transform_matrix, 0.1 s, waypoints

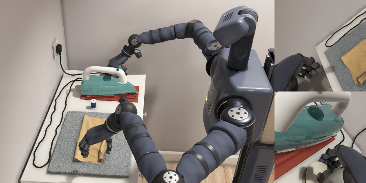R 531 -498 818, 0 0 -100, 91 42 0, 67, tips 15 5 124, 21 86 125, 4 88 125, -12 82 121, -27 77 109. L 533 182 945, 0 0 -100, -100 0 0, 60, tips 15 -9 125, 21 -85 125, 4 -84 125, -13 -84 122, -27 -86 109. Camera 358 1128 1889, 3 -81 -58, -100 -6 3
right matrix: -0.419 0.908 -0.001 0.531 0.908 0.419 0.000 -0.498 0.000 -0.001 -1.000 0.818; gripper: 0.067; thumb: 0.015 0.005 0.124; index: 0.021 0.086 0.125; middle: 0.004 0.088 0.125; ring: -0.012 0.082 0.121; little: -0.027 0.077 0.109
left matrix: 0.002 -1.000 0.000 0.533 -1.000 -0.002 0.002 0.182 -0.002 0.000 -1.000 0.945; gripper: 0.060; thumb: 0.015 -0.009 0.125; index: 0.021 -0.085 0.125; middle: 0.004 -0.084 0.125; ring: -0.013 -0.084 0.122; little: -0.027 -0.086 0.109

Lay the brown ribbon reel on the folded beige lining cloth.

right matrix: -0.416 0.909 -0.005 0.531 0.909 0.416 -0.003 -0.498 -0.001 -0.005 -1.000 0.818; gripper: 0.065; thumb: 0.015 0.006 0.124; index: 0.022 0.087 0.125; middle: 0.004 0.087 0.125; ring: -0.012 0.078 0.121; little: -0.027 0.073 0.109
left matrix: 0.002 -1.000 -0.001 0.533 -1.000 -0.002 0.002 0.182 -0.002 0.001 -1.000 0.945; gripper: 0.059; thumb: 0.015 -0.010 0.125; little: -0.027 -0.087 0.109
